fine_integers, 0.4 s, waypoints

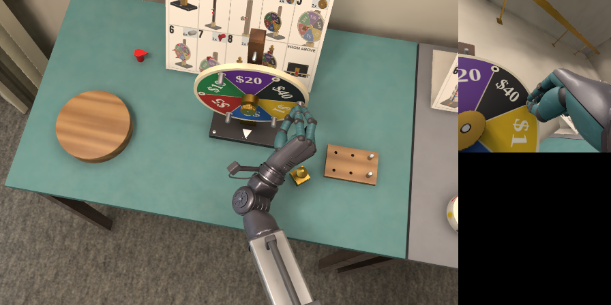R 801 5 238, 96 -27 -2, -18 -69 70, 1, tips 15 40 121, 23 53 121, 5 58 123, -8 29 64, -17 31 57. Base. Camera 422 195 1131, 32 -3 -95, -10 -99 0
80055,486,23840,17872,4630,15651,131,1460,3957,12105,2297,5337,12076,537,5839,12263,-806,2925,6400,-1731,3110,5686,0,0,0

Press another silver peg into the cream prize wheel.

79877,549,23921,17869,4694,15702,443,1458,3737,12139,2296,5435,12075,525,6028,12284,-892,2924,6396,-1650,3094,5672,-6,12,7
